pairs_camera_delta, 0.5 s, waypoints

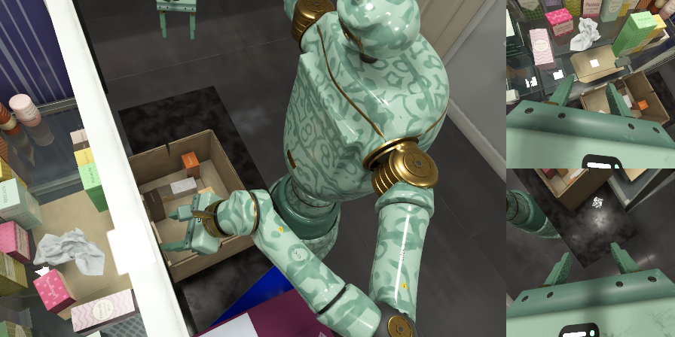R -228 -412 1114, -8 76 65, -99 -1 -11, 72. L -168 130 757, -78 26 57, 9 -85 51, 60. Base. Camera 1171, 11 -49 -86

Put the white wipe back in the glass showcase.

R: position x=+0 y=+0 z=+0 rotation rx=+0.1 ry=+0.0 rz=+0.0 | L: position x=+21 y=+1 z=-1 rotation rx=+0.1 ry=+0.6 rz=-0.2 | base forward=+0 left=+0 turn_left=+0.0
